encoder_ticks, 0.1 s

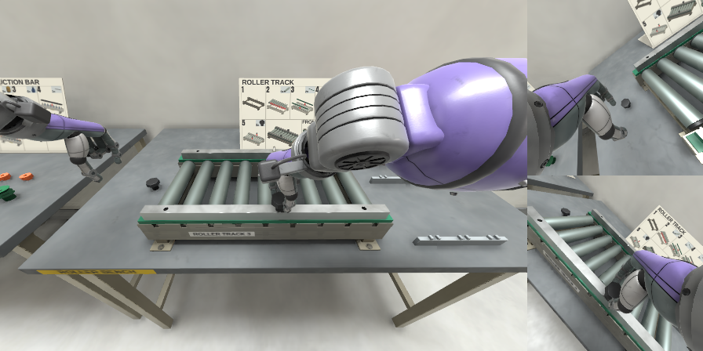R joints 131 40 -84 132 66 -84 75, 448 -31 946, 0 1 -100, 95 32 1, 19, tips 9 23 124, 17 69 125, 7 45 63, -10 43 56. L joints 116 79 -65 110 75 -75 32, 527 358 967, 0 0 -100, -100 -1 0, 33, tips 15 -13 124, 15 -80 126, 6 -43 74, -10 -40 66. Torso joints 312. Base. Head 0 39. Camera 202 0 1204, 78 0 -63, 0 -100 0
3540,2500,1096,3552,2795,1097,2904,19,9,23,124,17,69,125,7,45,63,-10,43,56,3368,2943,1306,3302,2905,1196,2414,33,15,-13,124,15,-80,126,6,-43,74,-10,-40,66,312,0,0,2048,2048,2490

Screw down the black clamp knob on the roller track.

3543,2494,1093,3553,2793,1080,2924,4,25,64,106,22,30,107,7,45,63,-10,43,56,3369,2943,1306,3303,2904,1195,2414,34,16,-13,124,15,-80,126,6,-44,73,-10,-40,65,312,0,0,2048,2048,2490
